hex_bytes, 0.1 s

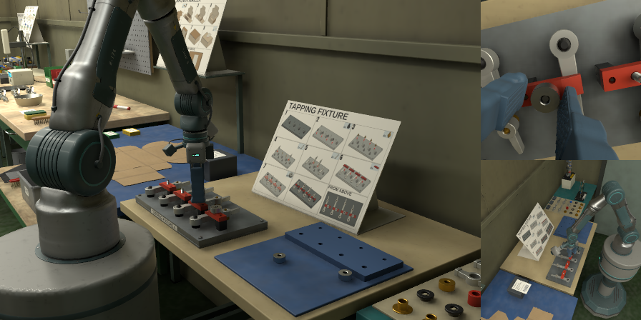R -123 492 1371, 0 100 0, -7 0 100, 35. Base. Camera 560, -1 28 96, 100 3 0

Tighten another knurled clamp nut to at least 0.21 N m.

82E7FC8038067F753E9CB800800800
